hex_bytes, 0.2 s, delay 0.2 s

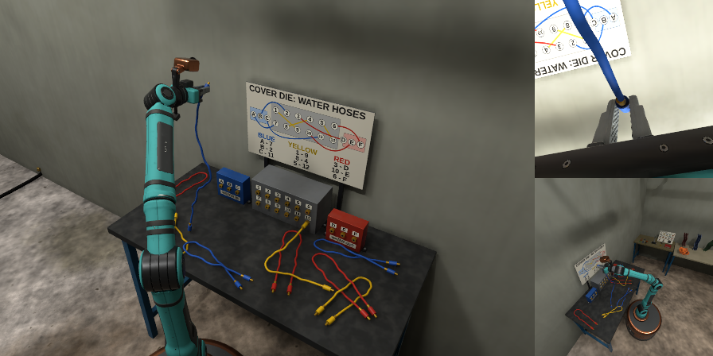R -238 574 1420, 52 17 84, -85 0 53, 17. Base. Camera 1220, 0 57 82, 100 0 0

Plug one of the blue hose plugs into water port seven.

7FF7FC7FD800800800FFF800800800
